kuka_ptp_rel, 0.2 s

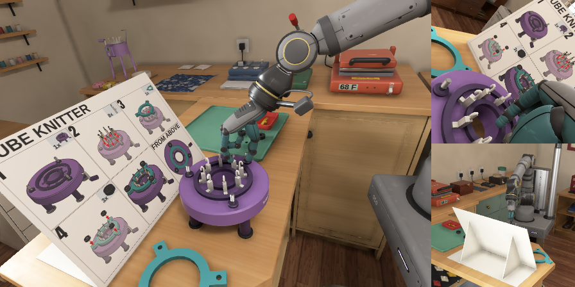R joints -25 -2 -25 116 18 30 -26, 484 46 141, 1 3 -100, 97 25 2, 13, tips 13 21 104, 13 58 105, 6 36 62. Torso joints 539. Base. Camera 419 448 425, 23 -82 -52, -97 -20 -11

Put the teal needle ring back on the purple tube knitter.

PTP_REL {A1 0.05, A2 -0.84, A3 0.67, A4 -1.43, A5 -1.94, A6 1.96, A7 2.24}
